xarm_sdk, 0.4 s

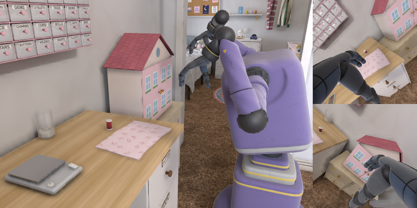R 414 8 303, 0 0 -100, 100 0 0, 83, tips 17 -11 104, 26 92 107, 7 92 107. L 329 469 249, 0 0 -100, -100 0 0, 83, tips 17 11 104, 26 -92 107, 7 -92 107. Camera 109 1411 507, 35 -88 -33, -93 -37 -1
right.set_servo_cartesian([413.5, 8.4, 303.0, -179.9, 0.1, 90.0])
right.set_gripper_position(850)
right.move_thumb(16.7, -10.8, 104.2)
right.move_index(26.3, 91.7, 106.6)
right.move_middle(7.2, 91.7, 106.6)
left.set_servo_cartesian([328.7, 468.9, 248.9, 179.9, -0.1, -90.0])
left.set_gripper_position(850)
left.move_thumb(16.8, 10.5, 104.3)
left.move_index(26.3, -91.6, 106.6)
left.move_middle(7.2, -91.6, 106.6)

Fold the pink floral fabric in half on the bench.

right.set_servo_cartesian([413.5, 8.1, 303.0, -180.0, 0.1, 90.0])
left.set_servo_cartesian([360.8, 493.6, 225.7, 179.6, 0.3, -77.0])
left.set_gripper_position(623)
left.move_thumb(16.9, -3.5, 105.4)
left.move_index(26.3, -78.9, 106.7)
left.move_middle(7.2, -78.9, 106.7)
